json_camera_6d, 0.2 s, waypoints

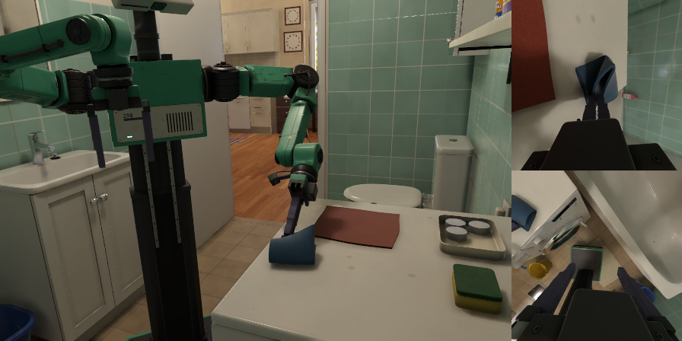R -255 -25 727, 5 96 28, -93 14 -34, 80. L 77 142 847, -28 79 -55, -26 -62 -74, 3. Camera 1256, -5 -96 -27
{"right": {"position": [-0.255, -0.025, 0.727], "rotation": [0.366, 0.240, -0.899, -0.929, 0.145, -0.340], "gripper": 0.080}, "left": {"position": [0.077, 0.142, 0.847], "rotation": [0.923, 0.061, -0.380, -0.265, -0.616, -0.742], "gripper": 0.003}}

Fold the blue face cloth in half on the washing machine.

{"right": {"position": [-0.255, -0.024, 0.727], "rotation": [0.366, 0.240, -0.899, -0.929, 0.145, -0.340], "gripper": 0.080}, "left": {"position": [0.076, 0.143, 0.847], "rotation": [0.924, 0.061, -0.377, -0.264, -0.612, -0.745], "gripper": 0.000}}
